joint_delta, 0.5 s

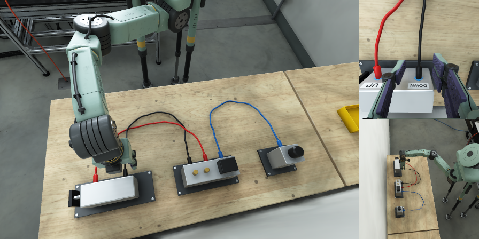R joints 59 105 -84 67 102 -101 9, 785 -256 94, -1 0 -100, 0 100 0, 50. Torso joints 569. Camera 928 -151 675, -40 15 -90, 20 98 7

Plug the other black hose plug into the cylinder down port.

R647555595661579447551510 T499
